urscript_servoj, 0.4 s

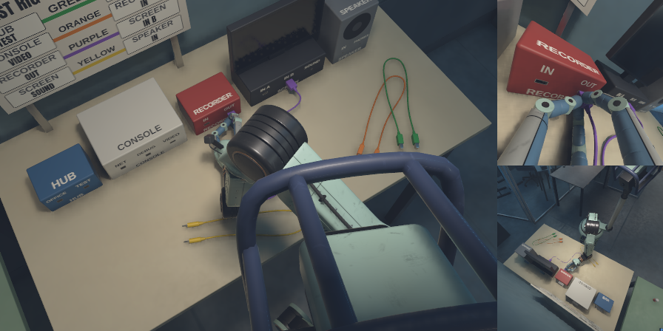R joints -12 41 124 49 -76 78, 539 -57 39, 80 -57 -20, -56 -82 10, 3, tips 0 -5 143, 11 4 145, -11 3 145. Torso joints 230. Base. Camera 11 304 1113, 34 -26 -90, -65 -76 -2
servoj([-0.2159, 0.7210, 2.1609, 0.8544, -1.3290, 1.3662])
rq_move(250)
set_thumb([0.000, -0.005, 0.143])
set_index([0.011, 0.004, 0.145])
set_middle([-0.011, 0.003, 0.145])
set_torso([0.230])
set_base([0.000, 0.000, 0.0000])

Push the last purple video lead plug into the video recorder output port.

servoj([-0.1996, 0.6764, 2.1763, 0.8428, -1.2405, 1.3113])
rq_move(252)
set_thumb([0.000, -0.006, 0.143])
set_index([0.012, 0.005, 0.145])
set_middle([-0.012, 0.004, 0.146])
set_base([0.000, 0.000, 0.0001])
